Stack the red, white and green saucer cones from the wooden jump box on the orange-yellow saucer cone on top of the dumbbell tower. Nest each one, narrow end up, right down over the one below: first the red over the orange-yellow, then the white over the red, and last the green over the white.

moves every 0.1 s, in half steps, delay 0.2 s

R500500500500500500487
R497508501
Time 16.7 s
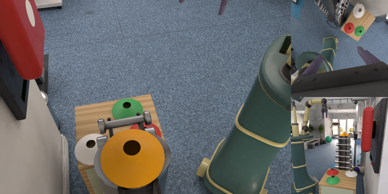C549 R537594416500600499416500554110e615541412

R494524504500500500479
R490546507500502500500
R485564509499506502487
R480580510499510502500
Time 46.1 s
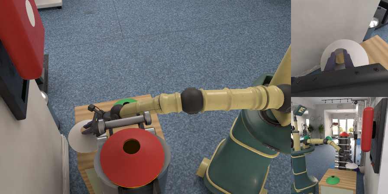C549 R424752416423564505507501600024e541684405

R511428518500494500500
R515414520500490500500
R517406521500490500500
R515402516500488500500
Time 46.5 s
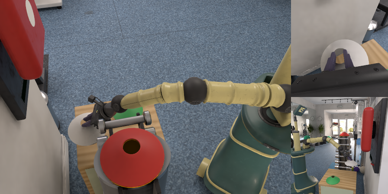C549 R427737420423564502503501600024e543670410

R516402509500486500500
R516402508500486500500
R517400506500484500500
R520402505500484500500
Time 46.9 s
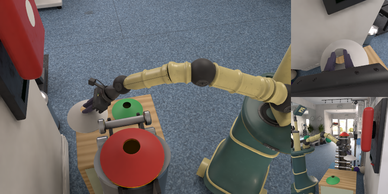C549 R430715423423563494493501600024e549654416

R523398506500484500500
R524400500500482500500
R520400496500482500500e524468509
R521404498500484500500
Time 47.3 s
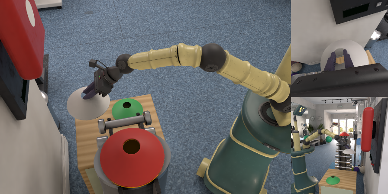C549 R435693423424563484480500598024e556642421

R521402497500482500500
R524402496500482500500
R527402495500484500500
R531402486500484500500
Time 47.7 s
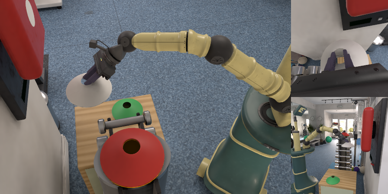C549 R440671422427563475467500594024e560637423

R533404476500484500500
R537410462498484499500
R540420450498486499500
R543434436500486500500
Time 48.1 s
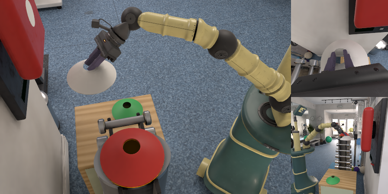C549 R448651417431564466456500590024e563633425

R543448425500488500500
R540464424500492500500
R537476429500494500500
R527484446500496500500
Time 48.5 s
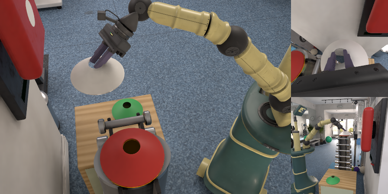C549 R457639402434564460449500586024e570625419

R518492466
R508498484
hold
hold
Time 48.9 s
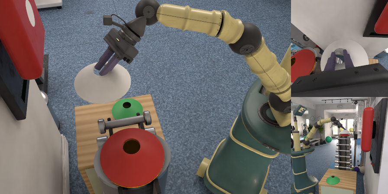C549 R462637393435564459447500585024e575621414

hold
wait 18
R506498487
R513498471
R521498450
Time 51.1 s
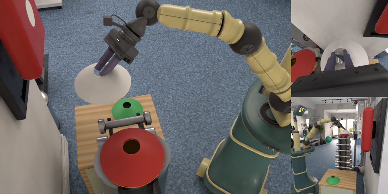C549 R462637393435564459447501585024e576620414

R527500436
R532498425
R537498416
R538496412
